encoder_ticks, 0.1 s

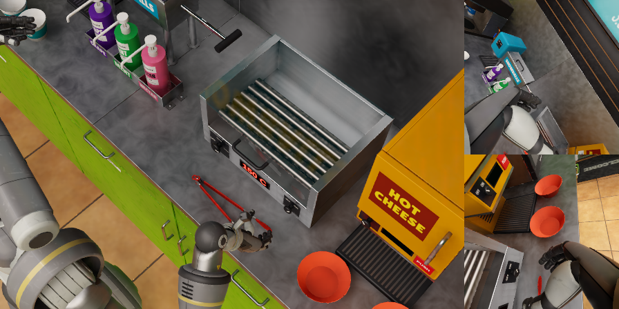R joints 16 49 3 130 33 -93 147, 537 -343 1043, 79 38 -49, 0 -79 -61, 56, tips 12 5 104, 18 73 105, 3 74 105, -11 73 102, -23 75 92. L joints 141 55 -46 126 -86 103 -11, 346 146 1528, 65 -75 -9, -66 -63 41, 81, tips 13 10 103, 18 -89 104, 3 -89 105, -11 -90 102, -24 -88 86. Torso joints 260. Camera 70 -737 2446, 35 36 -87, 70 -71 -1
2232,2610,2081,3522,2424,994,3718,56,12,5,104,18,73,105,3,74,105,-11,73,102,-23,75,92,3655,2670,1520,3486,1066,3225,1926,81,13,10,103,18,-89,104,3,-89,105,-11,-90,102,-24,-88,86,260

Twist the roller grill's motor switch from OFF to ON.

done
